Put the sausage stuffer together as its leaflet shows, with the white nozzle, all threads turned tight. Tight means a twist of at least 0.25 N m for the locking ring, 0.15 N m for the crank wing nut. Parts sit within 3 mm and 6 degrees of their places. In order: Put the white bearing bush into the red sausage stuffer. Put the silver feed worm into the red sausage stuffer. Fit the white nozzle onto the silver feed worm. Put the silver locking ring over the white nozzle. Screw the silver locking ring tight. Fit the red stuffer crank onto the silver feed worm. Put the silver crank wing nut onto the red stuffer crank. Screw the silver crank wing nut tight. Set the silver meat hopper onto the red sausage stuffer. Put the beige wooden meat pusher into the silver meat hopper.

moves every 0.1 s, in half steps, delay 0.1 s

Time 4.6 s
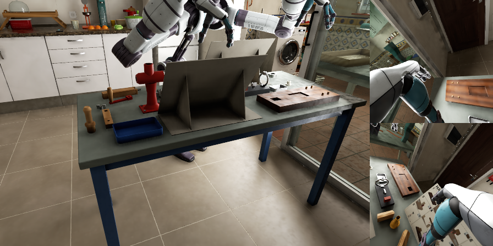C528 R530539512500600500583500445119t521487652i530630654m506630655e425560543 L658526565500600500417500555119t521514652i530370654m506370654e666538668

hold
R500494500 L500494500
R500480500e513496496 L500478500e498480500
R498462500e519486495 L498460500e494462501
R500450500e517472494 L498446502498500498500e492452501
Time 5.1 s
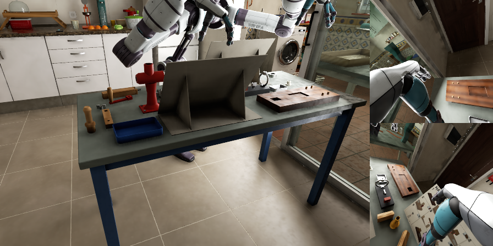C528 R530536512500600500583500445119t521487652i530630654m506630655e426559543 L658522565500600500417500555119t521514652i530370654m506370654e665537668

R500446502500500500500e513464492 L500444502e492454497
R500444502e513462492 L500444500e491456495
R500450500e511462494 L500452500e488460496
R500460498e510468498 L500464500e490466500
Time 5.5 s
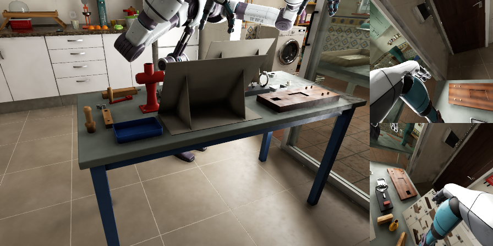C528 R530524512501600500583499445119t521487652i530630654m506630655e429552541 L658510565501600499417501556119t521514652i530370654m506370654e663526667

R502476498e508480503 L502478498e491474505
R502494500e505494505 L502498498502500502500
Re506502501
hold
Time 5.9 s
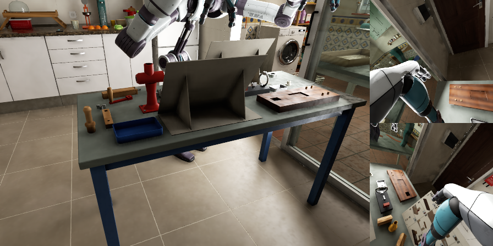C528 R530520512500600500583500445119t521487652i530630654m506630655e431547541 L658507565500600500417500555119t521514652i530370654m506370654e662521668

R500498498500500500500
hold
hold
Li501500500
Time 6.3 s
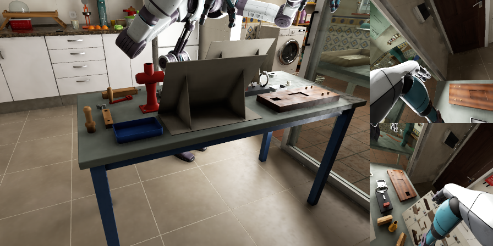C528 R530520512500600500583500445119t521487652i530630654m506630655e432548541 L658507565500600500417500555119t521514652i530370654m506370654e662521668

Li502500500m501500500
Li503500500m502500500
Lm503500500
hold
hold
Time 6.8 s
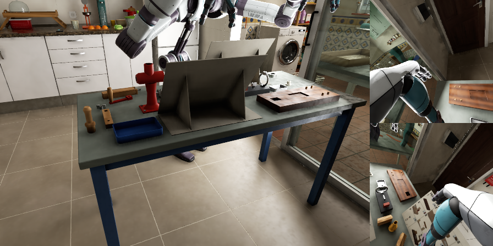C528 R530520512500600500583500445119t521487652i530630654m506630655e431548541 L658507565500600500417500555119t521514652i533371654m508370654e662521668

Li501500500
hold
L498510502500504500500t500498501i500505501m500502500
L492548513500524500500t500495501i500508501m500506500e522510556
L484586524500542500500t500492501i500510500m500509500e537514601
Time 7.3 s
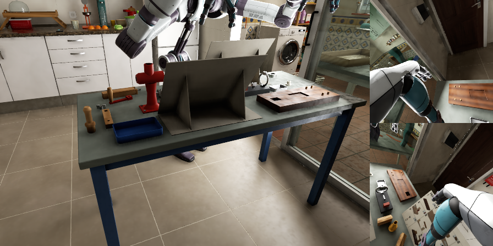C528 R530520512500600500583500445119t521487652i530630654m506630655e431548541 L657509565500600500419500558119t521513652i533374654m509371654e662522668

L485600532498550500500t500490501i500510500m500510500e529538603
L485602530498552502500t500488501i500510500m500511500e513566589
L486606526500552502500i500510500m500511500e502576581
L486606526500552502500i500511500m500511500e493582576
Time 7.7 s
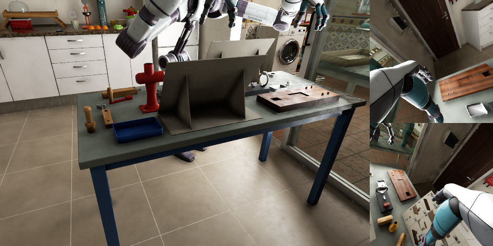C528 R530520512500600500583500445119t521487652i530630654m506630655e432548541 L654530571501600500445500584094t522500656i533387655m509384654e667529688

L488606528500552502500t500499498i500511500m500511500e485584571
L491606531500552502500t500496499i500511500m500511500e484576566
L499602530500550502500t500492499i500511500m500511500e484560566
L506600529500548502500t500490500i500511500m500511500
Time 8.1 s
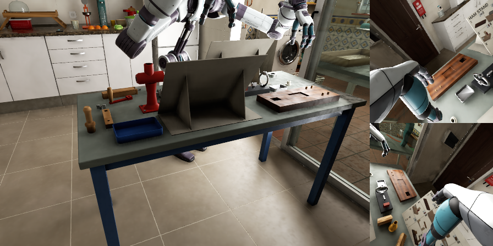C528 R530520512500600500583500445119t521487652i530630654m506630655e431548541 L652553577501600500481500598075t522495653i533401655m509398654e665546702

L506598527500546502500t500489500i500505500m500511500
L506600525500544502500t500489500i500505500m500505500
L507596523500544502500t500489500m500504500
L505594523500544502500t500495500i500501500m500501500
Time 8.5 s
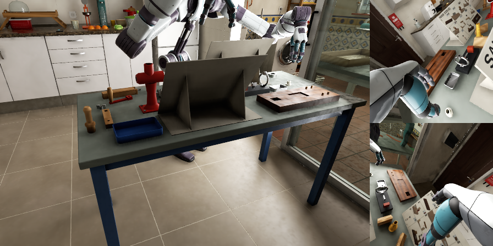C528 R530520512500600500583500445119t521487652i530630654m506630655e431548541 L653574583501600500515500599052t522482653i533409655m509409654e661555714

L504596525500544502500t500493499i500505499m500506499
L502586525500538500500t499500500i500501500m500501500
L502550516500522500500t500497500
Lt500495500i500501500m500501500
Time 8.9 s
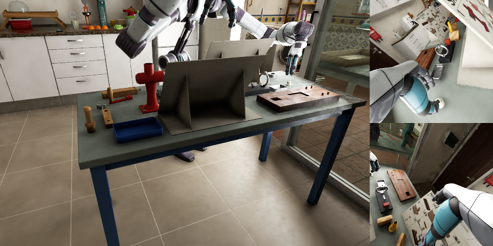C528 R530520512500600500583500445119t521487652i530630654m506630655e431548541 L654593588500600499544500590044t521476653i533413654m509412654e658562719

L500500500t501485498i499506499m500506498
Lt500499500i500499500m500499500
R500500500
hold
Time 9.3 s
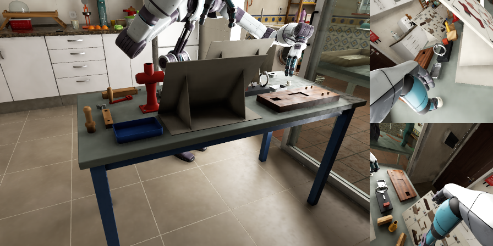C528 R530520512500600500583500445119t521487652i530630654m506630655e431548541 L654593588500600500545500590034t522469652i533414654m509413654e658562719

L506512499
L518530499502502500500
L518544499
L508548499
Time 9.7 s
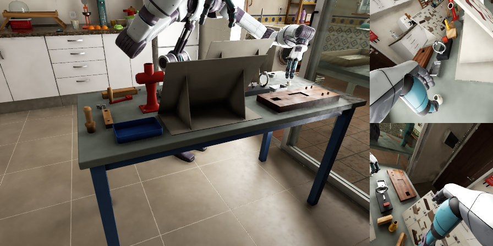C528 R530520512500600500583500445119t521487652i530630654m506630655e431548541 L656598588500600500545500589042t521473653i533411654m509411654e657563719

L500542500
L500530500e497506506
L500516500
hold
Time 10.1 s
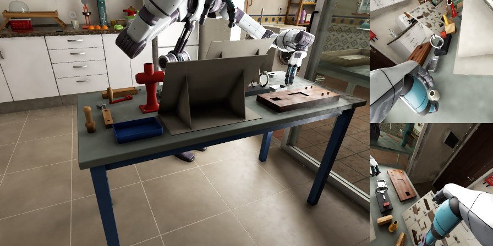C528 R530520512500600500583500445119t521487652i530630654m506630655e432548541 L656606588500600501545500589042t521473653i533411654m509411654e656566719

L500502500
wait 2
Lt500497500i500503500m500503500
Lt500496500i500504500m500504500
Lt500496500i500504500m500505500
Lt500496500i500504500m500504500
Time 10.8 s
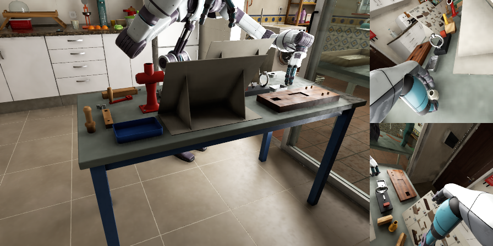C528 R530520512500600500583500445119t521487652i530630654m506630655e431548541 L656606588500600500545500589036t522471653i533414654m509414654e656566719

Lt500497500i500504500m500504500
Lt500497500i500504500m500504500
Lt500496500i500504500m500504500
Li500504500m500505500
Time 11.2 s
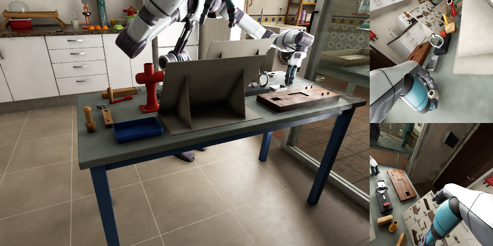C528 R530520512500600500583500445119t521487652i530630654m506630655e431548541 L656606588500600500545500589028t522467653i533419654m509419654e656566719

Lt500496500i500505500m500505500
Lt500496500i500505500m500505500
Li500505500m500505500
Lt499496500i500505500m500505500
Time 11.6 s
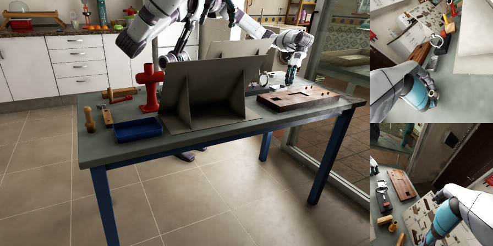C528 R530520512500600500583500445119t521487652i530630654m506630655e431548541 L656606588500600500545500589017t522462653i533425655m509425654e656566719

Lt499496500i500505500m500505500
Lt500501500i500499500m500505500
Lt501497499i500502499m500501499
Lt501492497i499503498m500502498
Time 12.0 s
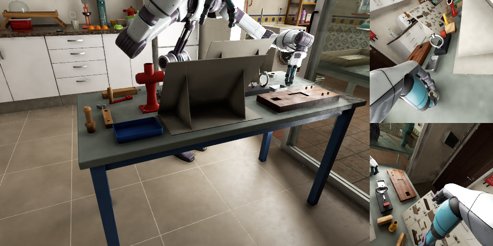C528 R530520512500600500583500445119t521487652i530630654m506630655e431548541 L656606588500600500545500589014t521463654i534427655m509429655e656566719

Lt501489497i499505498
Lt500492498i499503499
Li499504499m500503499
L500480500t501492498
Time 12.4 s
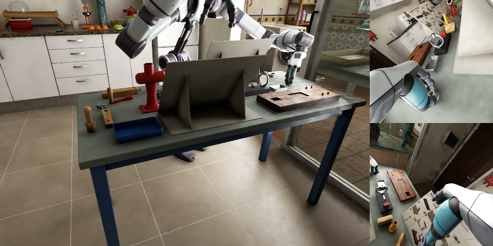C528 R530520512500600500583500445119t521487652i530630654m506630655e431548541 L656606588500600500545500589012t521460653i533427654m509428654e656566719

L502452498i499505499
L503434496m500504498
L500434498t501491498
L500434498
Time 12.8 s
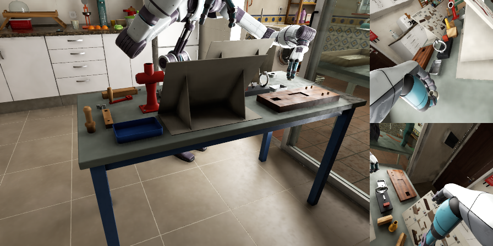C528 R530520512500600500583500445119t521487652i530630654m506630655e432548541 L657596587500600500545500589012t521460653i533427655m509428654e657563718

L498434498
L498432498
L498430498
L498448500
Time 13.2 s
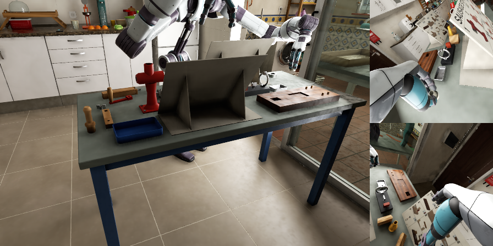C528 R530520512500600500583500445119t521487652i530630654m506630655e431548541 L657581587500600500545500589012t521460653i533427655m509428654e660557716

L498476500
Lt501490498i499506498m499505498
hold
hold
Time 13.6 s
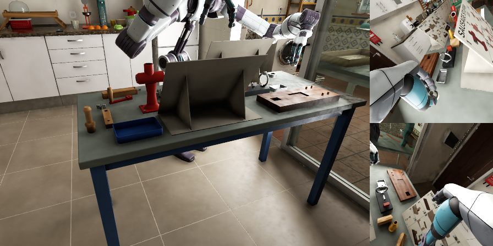C528 R530520512500600500583500445119t521487652i530630654m506630655e431548541 L656576587500600500545500589012t521460653i533427655m509428654e662555715

Lm500504498
Ri501500500m501500500
Ri503500500m502500500
Rm503500500
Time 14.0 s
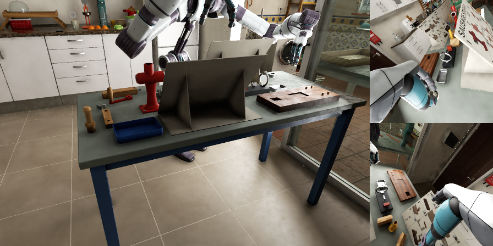C528 R530520512500600500583500445119t521486652i530629654m506630655e431548541 L656576587500600500545500589012t521460653i533428655m509428654e662555715

Ri503501500
hold
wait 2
R505500505504502501500i500497501 L498494502500498502500
R531500523518512503500t500503501i500494501m500496500e482438483 L491462507493490517500e501498518
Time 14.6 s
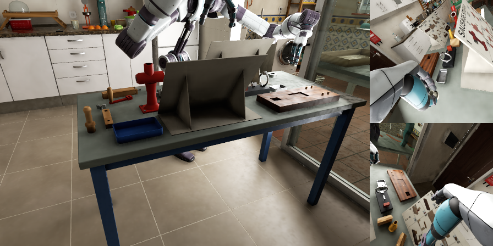C528 R530520512500600500583500445119t521486652i534630654m509630655e431548541 L656576587500600500545500589012t521460653i533428655m509428654e662555715

R560500543534524505500t500507501i500491501m500493500e483398467 L484428512487480532500e499502532
R576500558544530507500t500510501i500490500m500490500 L481414517484476540500e494510538
R580502559545532507500t500511501i500490500m500489500 L479416519482476542500e490516541
R579504554545532507500t500510500i500490500m500489500 L479416519484476542500
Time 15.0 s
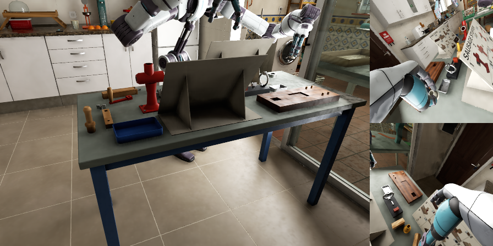C528 R541520521498598522574516435108t521493653i534620655m509623654e430530535 L652563588482598491533514593012t521460653i533428655m509428654e662555720

R575506554544530505500t500510500i500490500m500489500 L477416519484476542500
R575506556544530505500t500511500i500489500m500489500 L475420516484476542500
R575504556546532505500t500511500i500489500m500489500 L476428513483474544500
R577506556546532505500t500511500i500489500m500489500 L476436511481474544500
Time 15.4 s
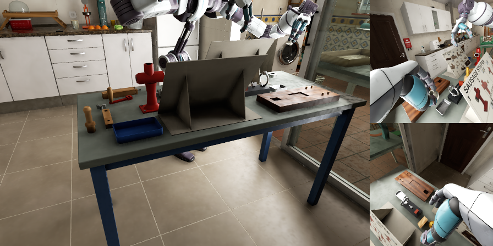C528 R557521534501585552557543430082t521506653i534607655m509609654e434507528 L646545591457586474509532594012t521460653i533428655m509428654e659559729

R577508556546532505500t500510500i500490500m500489500 L474446512482476542500
R576506558544534505500t500509500i500495500m500495500 L474456514484476542500
R574506562544534505500t500502500i500496500m500495500e542434488 L472466514484476542500
R571508563546532505500t500502500m500496500e540450488 L472476514482474542500
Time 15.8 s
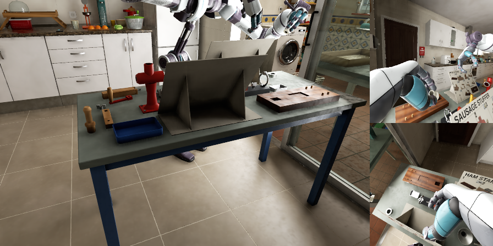C528 R574522548512564576538568437057t521518653i534595655m509597655e442485524 L640531593440566455480542589012t521460653i533428655m509428654e653566737

R569508563546532505500t500503500 L474484514481474544500
R572506561546532505500t500505499i500497499m500498499 L474492514481476544500t502489497e448546551
R574508560546532505500t500501500i500500499m501500500 L472496514482476542500e443548546
R574508560544534505500t500501500i500499500m500499500 L467498515482474542500e432558536
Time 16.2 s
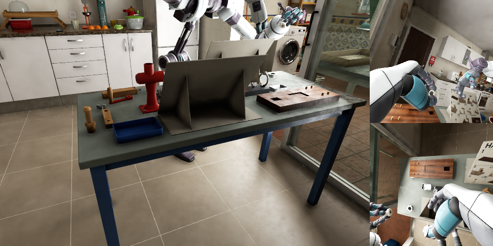C528 R590522562528537588521587456050t521522653i534593655m509593654e453474522 L635526595434539436451542577012t521460653i533428655m509428654e644576747

R572510561544534507500i500502500m500500501 L463498517482474542500e414578517
R571510565545532507500 L459498516482476542500e388600491
R565508562544530505500i500501500m500501500 L464496513484478538500
R541506537526520502500 L481498507490486525500
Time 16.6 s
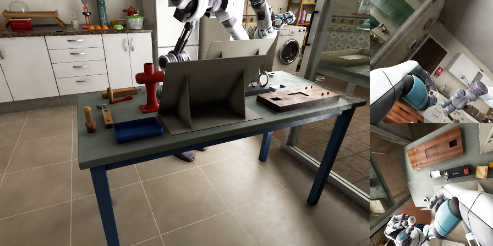C528 R607523576548510587509598484050t521523653i534593654m509593655e466468519 L628524598439510421427532560011t522460653i533427655m509428654e626592751

R515502510 L493500503497494510500
R502498500 L498500500
hold
R501500504502500500500
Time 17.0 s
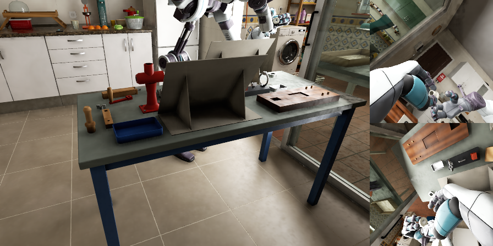C528 R613523580555501583507600494050t521523653i534593654m509593655e470467518 L625523599444500417420526554011t522460653i533427655m509428654e614601747

R513500520505502497500
R525500538507502495500e528512490
R528502543507502495500e532518489
R525500536507502497500e528518490
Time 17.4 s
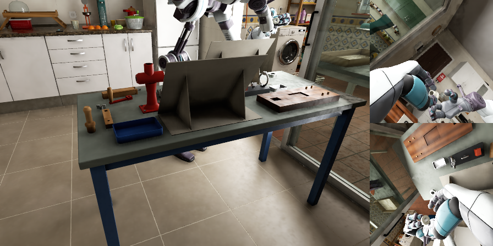C528 R615523585556497583509600497050t521523653i534593654m509594655e474468517 L625523599444500417420526554011t522460653i533427655m509428654e614601747

R518500527e525512494
R513498520e521508495
R508500511e512502498
R503500505
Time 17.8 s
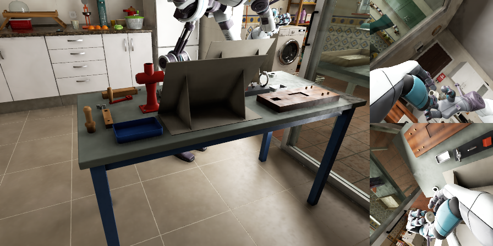C528 R620523591556494582510599500050t521523653i534593654m509594655e479471515 L625523599444500417420526554011t522460653i533427655m509428654e614601747

hold
hold
Rt500502500i500499500m500498500
Rt500505500i500496500m500495500
Rt500505500m500495500 Lt500489497m500504499
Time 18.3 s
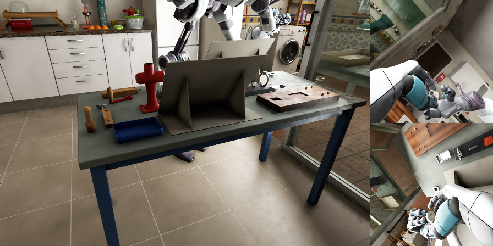C528 R620523592556494582510599500050t521523653i534593654m509593655e480470515 L625523599444500417420526554011t522460653i533427655m509428654e614601747

Rt500505500i500496500m500495500
Rt500504500i500496500m500495500
Rt500504500i500496500m500495500
Rt500504500i500496500m500495500
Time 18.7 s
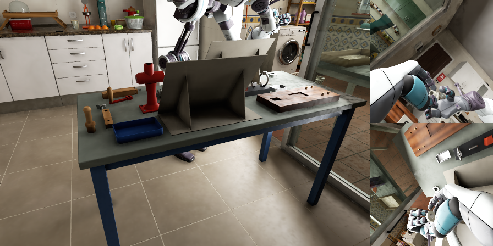C528 R620523592556494582510599500038t522529653i534588654m509587655e480470515 L625523599444500417420526554011t521459653i533428655m509428655e614601747

Rt500504500i500496500m500495500
Rt500505500i500496500m500495500
Rt500505500i500496500m500499500
Rt500505500i500496501m500501500
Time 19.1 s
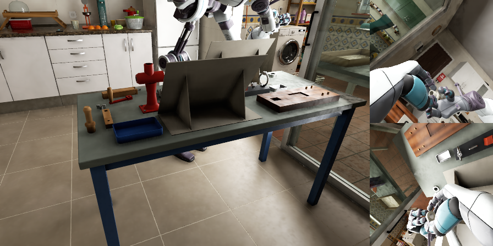C528 R620523592556494582510599500028t522533653i534583654m509581655e480470515 L625523599444500417420526554011t521459653i533427655m509428655e614601747

Rt499499499i500496500
Ri500494500
Rt500507499i499495499m500496499
Rt502520496i498490497m500491497
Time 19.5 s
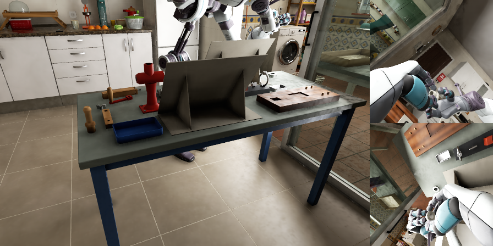C528 R620523592557494582510599500027t521534653i534581655m509583655e480470515 L625523599444500417420526554011t521459653i533428655m509428655e614601747

Rt502522494i498490496m500490496
Rt502522493i498487496m499489496
Rt502524492i498486495m499488495 Lt502492498i499505499m499504499
Lt500497499i500502499m500501499
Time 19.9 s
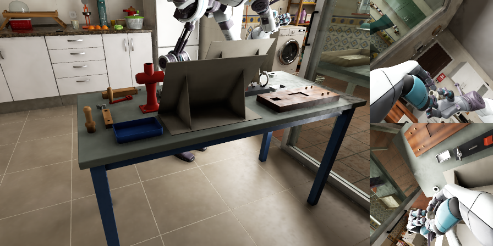C528 R620523592557494582510599500022t522538653i534580655m509581654e480470515 L625523599444500417420526554011t521459653i533428655m509428655e614601747

Rt502524492i498485495 Lt499500500i500499500m500499500
Lt499501500
Rt502525491m500487495 Li500499500m500499500
Rt502526491 Lt500501500i500499500m500499500
Ri498485495 Lt500503500i500497500m500496500
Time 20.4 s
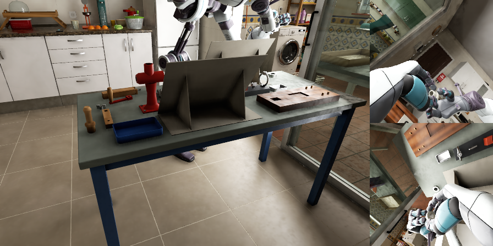C528 R620523592557494582510599500021t522538653i534580654m509581654e480470515 L625523599444500417420526554015t521461653i534426655m509426654e614601747

Rt502527490i498484495 Lt500507500i500492500m500490500
Rt502528490m499486495 Lt500509500i500490500m500486500
Ri497484495 Lt500510500i500489500m499484500
Rt502529489m499485494 Lt501509500i500490500m500490500
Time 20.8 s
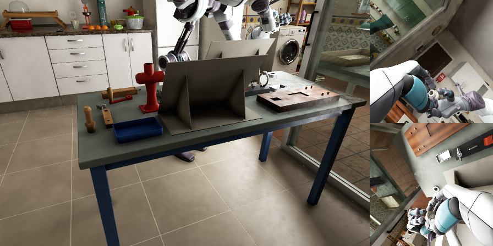C528 R620523592556494582510599500021t522539653i535579654m509581654e480470515 L625524599444500417420526554029t521467653i534419655m509417654e614601747

Lt501505500i500494500m500496500
Rt502530489i497483495 Lm500501500
hold
Rt503531488m499484493 L502500502m500501500
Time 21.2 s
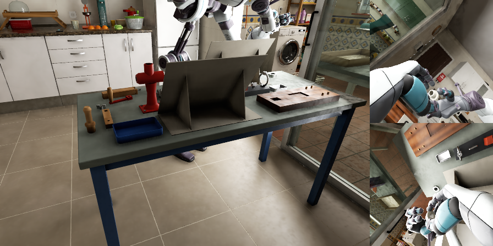C528 R620523592556494582510599500021t522539653i534579655m509581654e480470515 L625523599444500417420526554046t522475653i534410655m509408654e614601747

L509500509
L517500521
L525498534
L534496546
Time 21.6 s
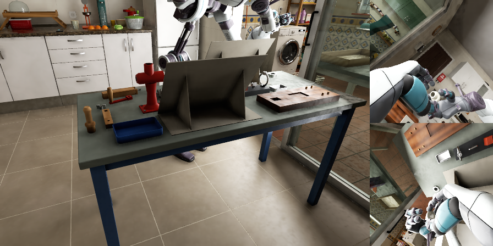C528 R620523592556494582510599500021t521539653i534579655m508581654e480470515 L627523601444500417420526554046t522475653i534410655m509409654e615599751

L540496557
L543498563
L545496565
L541494561
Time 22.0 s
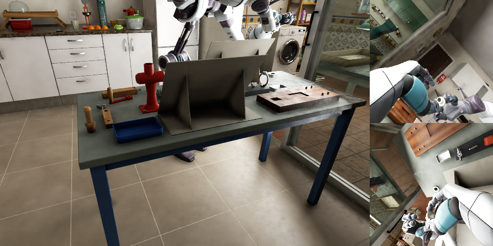C528 R620523592556494582510599500020t521539653i534579655m508581654e480471515 L635523613444501417420526554045t522475653i534410655m509409654e620588768

L527494536
hold
hold
hold
